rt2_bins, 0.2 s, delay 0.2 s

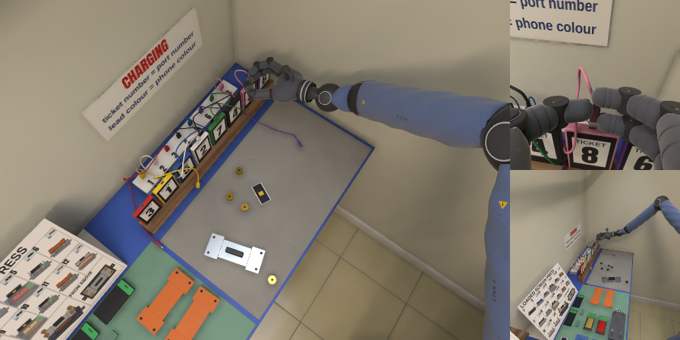R 318 -1231 1028, 73 -62 -29, -65 -76 0, 1, tips 0 -14 159, 15 6 160, -15 13 160. Base. Camera 427 -610 1880, -8 -35 -94, -98 19 1

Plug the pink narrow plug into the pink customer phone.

0 128 128 128 128 128 128 255 128 128 128 128 128 128 128 128 128 128 128 128
